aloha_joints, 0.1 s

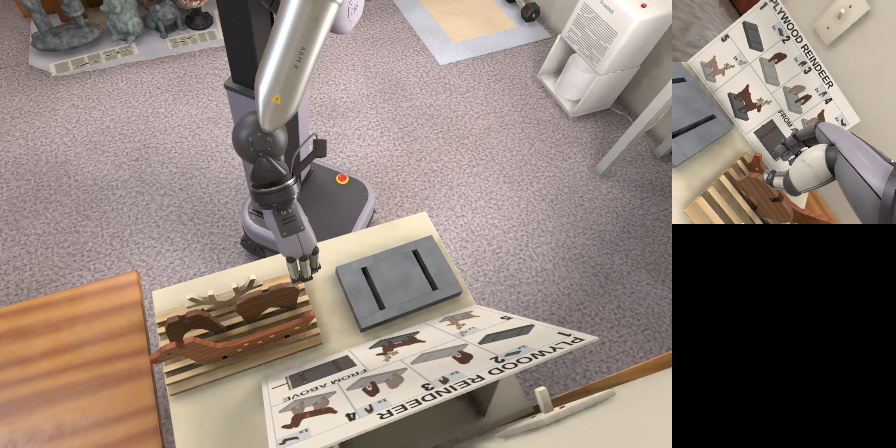R joints 150 19 -72 115 -88 37 77, 275 -548 193, 0 0 -100, 77 -64 0, 24, tips 13 22 105, 18 58 105, 3 58 105, -10 59 102. Torso joints 774. Base. Camera 427 -809 794, -19 48 -85, 91 42 4
[2.617, 0.324, -1.255, 1.999, -1.539, 0.643, 1.346, 0.30, 0.013, 0.022, 0.105, 0.018, 0.058, 0.105, 0.003, 0.058, 0.105, -0.010, 0.059, 0.102, 0.774, 0.000, 0.000, 0.000]

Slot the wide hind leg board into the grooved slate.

[2.612, 0.484, -1.315, 1.877, -1.536, 0.637, 1.340, 0.32, 0.013, 0.020, 0.105, 0.018, 0.059, 0.106, 0.003, 0.059, 0.106, -0.010, 0.060, 0.102, 0.774, 0.000, 0.000, 0.000]
